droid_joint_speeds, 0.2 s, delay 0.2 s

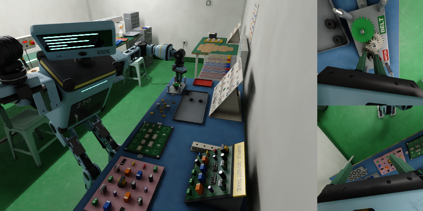R joints 29 123 32 104 130 -105 30, 378 -395 345, 0 0 -100, 0 100 0, 110. L joints 102 107 -74 95 -84 86 -112, 309 670 67, 0 0 -100, -98 18 0, 22. Torso joints 329. Base. Camera 1027 -575 682, -51 69 -51, 81 59 -2

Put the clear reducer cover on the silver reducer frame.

[-0.01, 0.00, 0.00, 0.00, 0.00, 0.01, 0.00, 0.00, 0.26, -0.02, 0.18, 0.23, -0.03, 0.41, 0.35, 0.80, 0.003, 0.000, 0.000, 0.00]
